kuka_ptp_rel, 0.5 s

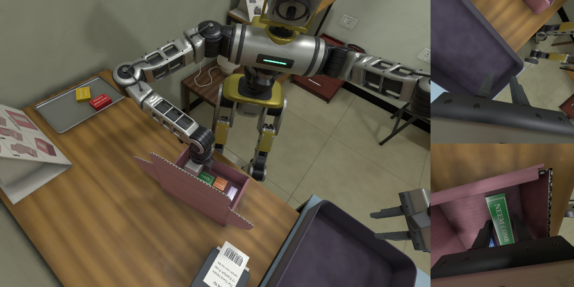R joints 75 48 -92 111 -104 82 -5, 396 -184 797, 0 0 -100, -93 36 0, 44. L joints 114 29 -121 45 -49 95 -76, 563 267 1025, -11 -21 -97, -99 -1 11, 35. Torso joints 355. Base. Camera 750 -150 1500, -58 1 -82, -14 98 11

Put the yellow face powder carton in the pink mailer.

R: PTP_REL {A1 11.30, A2 5.70, A3 6.26, A4 6.17, A5 13.19, A6 10.73, A7 0.67}
L: PTP_REL {A1 0.05, A2 0.04, A3 -0.01, A4 0.25, A5 -0.02, A6 -0.12, A7 0.15}
